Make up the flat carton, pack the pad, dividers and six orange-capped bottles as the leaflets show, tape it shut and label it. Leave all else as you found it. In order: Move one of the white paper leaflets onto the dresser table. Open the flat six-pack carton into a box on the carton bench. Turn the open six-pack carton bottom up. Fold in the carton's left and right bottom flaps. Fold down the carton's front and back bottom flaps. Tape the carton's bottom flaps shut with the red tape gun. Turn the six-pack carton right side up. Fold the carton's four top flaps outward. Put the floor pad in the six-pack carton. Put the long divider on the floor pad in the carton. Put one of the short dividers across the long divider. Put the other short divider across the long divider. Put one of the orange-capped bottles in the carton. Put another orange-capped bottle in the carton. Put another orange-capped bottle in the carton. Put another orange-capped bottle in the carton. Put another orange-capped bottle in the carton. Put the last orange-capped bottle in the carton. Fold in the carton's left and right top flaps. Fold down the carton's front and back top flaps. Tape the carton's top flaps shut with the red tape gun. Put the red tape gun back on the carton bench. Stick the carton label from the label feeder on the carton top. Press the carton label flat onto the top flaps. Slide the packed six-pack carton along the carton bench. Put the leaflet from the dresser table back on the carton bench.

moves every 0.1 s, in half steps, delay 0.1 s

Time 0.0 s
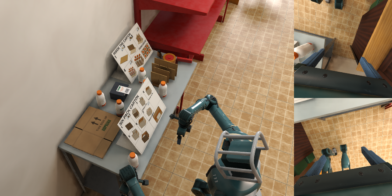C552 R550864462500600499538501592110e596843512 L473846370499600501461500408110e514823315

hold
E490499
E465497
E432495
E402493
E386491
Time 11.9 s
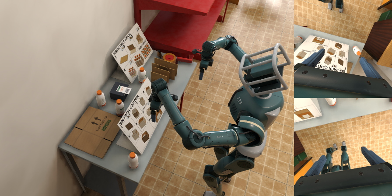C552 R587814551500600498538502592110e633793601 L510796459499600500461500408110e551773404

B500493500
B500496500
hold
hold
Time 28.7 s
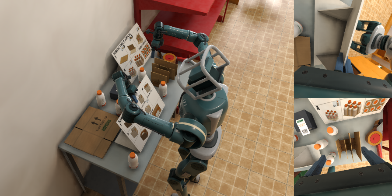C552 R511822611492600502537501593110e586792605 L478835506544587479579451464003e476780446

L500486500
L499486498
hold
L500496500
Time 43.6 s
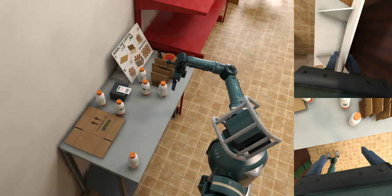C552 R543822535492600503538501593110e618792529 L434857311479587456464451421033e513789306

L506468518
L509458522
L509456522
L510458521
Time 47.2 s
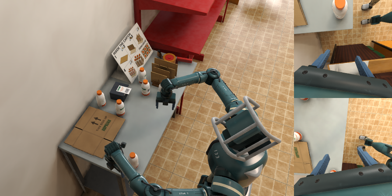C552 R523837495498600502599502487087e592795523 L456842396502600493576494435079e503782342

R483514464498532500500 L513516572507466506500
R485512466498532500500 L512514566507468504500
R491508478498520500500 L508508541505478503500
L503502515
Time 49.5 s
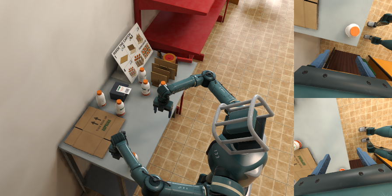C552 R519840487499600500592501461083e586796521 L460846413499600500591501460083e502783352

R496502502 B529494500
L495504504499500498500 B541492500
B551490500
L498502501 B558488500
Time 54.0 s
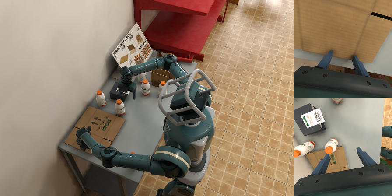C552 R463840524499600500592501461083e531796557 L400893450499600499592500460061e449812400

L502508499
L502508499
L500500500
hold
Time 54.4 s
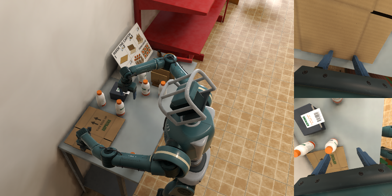C552 R464840524499600500592501461083e531796557 L400894450499600499591500460061e449812400

L500500500
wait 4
L502504499
L502506499
L502508499
hold
hold
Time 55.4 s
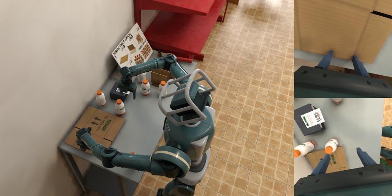C552 R464840524499600500592501461083e531796557 L400894450499600500592500460061e449812400

L501510497
L503508492
L505508485
L504508479
L503508477
L505508481
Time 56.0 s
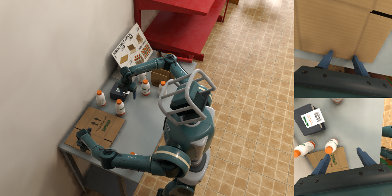C552 R464840524499600500592501461083e531796557 L401894448500600500592500460061e448811396

L510508483
L513508484
L513508484
L513508484
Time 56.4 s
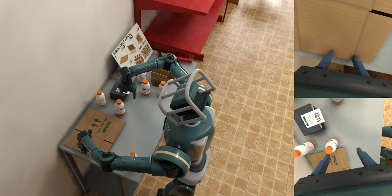C552 R464840524499600500592501461083e531796557 L403894445499600500592500460061e447810392

L513508484
L513508484
L513508484
L513508484
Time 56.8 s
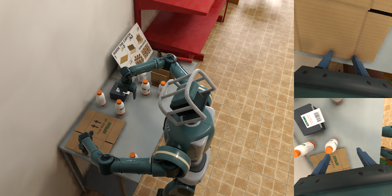C552 R464840524499600500592501461083e531796557 L405894443499600500592500460061e446809388

L513508486
hold
hold
hold
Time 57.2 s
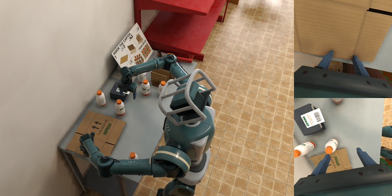C552 R464840524499600500592501461083e531796557 L407894441499600500592501460061e446808385

hold
L502510495
L502512495
L502514495
L504514494497502499500
L509514492
L516516487496504500500
L519516483
L521516483497504499500
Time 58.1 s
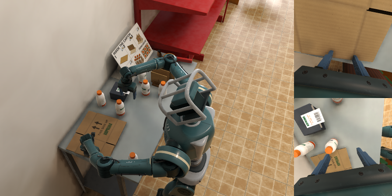C552 R464840524499600500592501461083e531796557 L408894440499600500591501459061e446807384

L522516484499506498500
L522516484
L522516484497504499500
L521516483497504499500
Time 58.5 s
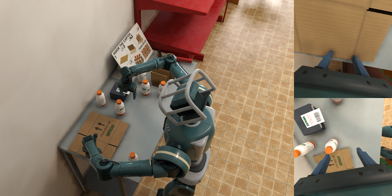C552 R464840524499600500592501461083e531796557 L412894438499600500590501457061e446806380

L521516483497506499500
L521514483
L522514484497504499500
L520516485497504499500
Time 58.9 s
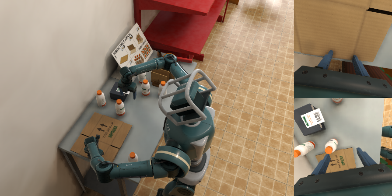C552 R464840524499600500592501461083e531796557 L415894436499600500589501455061e446805376

L520516485497504499500
L521514483497504499500
L521514483497504499500
L521516483497504499500
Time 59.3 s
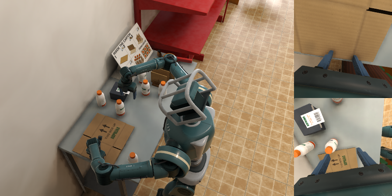C552 R464840524499600500592501461083e531796557 L418894434499600500588501453061e446804373

L522516484497504499500
L520514485497504499500
L512514488
hold
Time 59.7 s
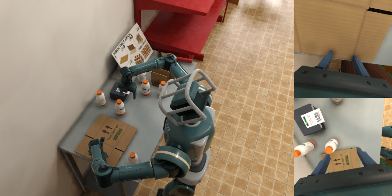C552 R464840524499600500592501461083e531796557 L421894432499600499587501451061e447803371

hold
L508514492
L512516488
L518516486
L520514485
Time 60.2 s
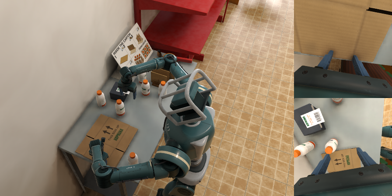C552 R464840524499600500592501461083e531796557 L422894431499600499587501451060e447803370

L522514484
L522514484
L522514484
L521514487499500498500
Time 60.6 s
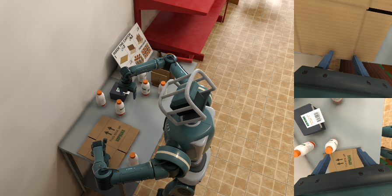C552 R464840524499600500592501461083e531796557 L426894429499600499587501450060e447802367

L521514487
L522514486497500499500
L522514484
L522514484
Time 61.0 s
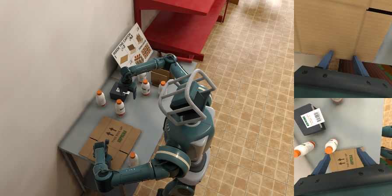C552 R464840524499600500592501461083e531796557 L429894427499600499587501451060e448802365

L522514484
L520514485
L519514488499500498500
L513514490
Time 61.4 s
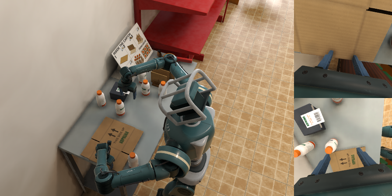C552 R464840524499600500592501461083e531796557 L432894426499600499587501451060e448802362

L509514492
L506514493497500499500
hold
R499504498500500500495 L506512493
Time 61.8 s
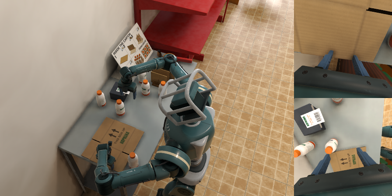C552 R464840524499600500592501461083e531796557 L433894425499600500587501451060e448802362

R501520487 L506506493497498499500
R503534477500500500496 L505500491
R505542472 L502494495497496499500
R504542474500500500496 L498488494
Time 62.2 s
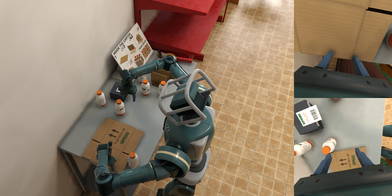C552 R464846520499600500592501461074e530799557 L434894424500600499588500453061e449801361

R505544476 L492488492499496498500
R504542474500502500495 L487492484499494498500
R505544472 L483494479500492500500
R504542472500500500496 L483494479500494500500
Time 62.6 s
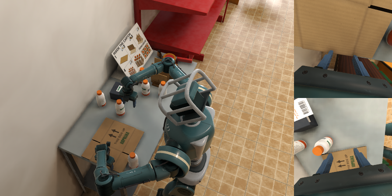C552 R465855514499600500592501461065e528803556 L432891421500600498590499457061e449800359

R504542474 L485496480500494500500
R502538475 L488496481500494500500
R500522485 L493498488
hold
